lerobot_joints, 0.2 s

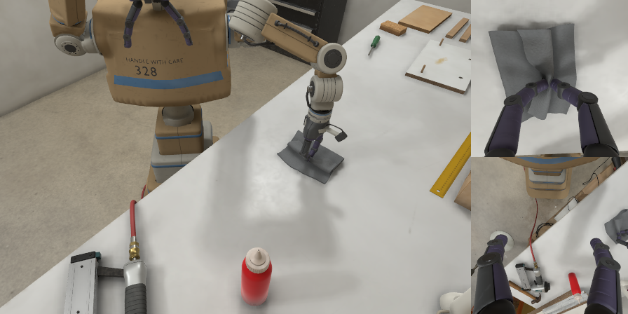R joints 166 -14 -131 58 23 100 163, 283 25 1204, 0 0 -100, 0 100 0, 126, tips 0 -74 146, 0 74 147. L joints 126 -11 119 101 62 27 -46, 392 425 884, 0 0 -100, 68 -73 0, 1, tips 0 9 146, 0 -9 147. Torso joints 397. Camera 1035 156 1569, -69 5 -72, 8 100 0
{"right_j1.pos": 165.7, "right_j2.pos": -14.4, "right_j3.pos": -131.3, "right_j4.pos": 58.3, "right_j5.pos": 23.1, "right_j6.pos": 100.3, "right_j7.pos": 162.9, "right_grip.pos": 100, "right_thumb_x.pos": 0.0, "right_thumb_y.pos": -74.4, "right_thumb_z.pos": 146.1, "right_index_x.pos": 0.0, "right_index_y.pos": 73.6, "right_index_z.pos": 146.7, "left_j1.pos": 126.1, "left_j2.pos": -10.6, "left_j3.pos": 119.3, "left_j4.pos": 101.1, "left_j5.pos": 61.7, "left_j6.pos": 27.1, "left_j7.pos": -45.9, "left_grip.pos": 1, "left_thumb_x.pos": 0.0, "left_thumb_y.pos": 8.8, "left_thumb_z.pos": 146.5, "left_index_x.pos": 0.0, "left_index_y.pos": -8.6, "left_index_z.pos": 146.9, "t1.pos": 396.5}

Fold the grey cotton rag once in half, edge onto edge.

{"right_j1.pos": 165.7, "right_j2.pos": -14.4, "right_j3.pos": -131.3, "right_j4.pos": 58.3, "right_j5.pos": 23.1, "right_j6.pos": 100.3, "right_j7.pos": 162.9, "right_grip.pos": 100, "right_thumb_x.pos": 0.0, "right_thumb_y.pos": -74.4, "right_thumb_z.pos": 146.1, "right_index_x.pos": 0.0, "right_index_y.pos": 73.6, "right_index_z.pos": 146.8, "left_j1.pos": 126.1, "left_j2.pos": -10.6, "left_j3.pos": 119.3, "left_j4.pos": 101.2, "left_j5.pos": 61.7, "left_j6.pos": 27.1, "left_j7.pos": -45.9, "left_grip.pos": 16, "left_thumb_x.pos": 0.0, "left_thumb_y.pos": 20.4, "left_thumb_z.pos": 145.9, "left_index_x.pos": 0.0, "left_index_y.pos": -19.5, "left_index_z.pos": 146.3, "t1.pos": 396.5}
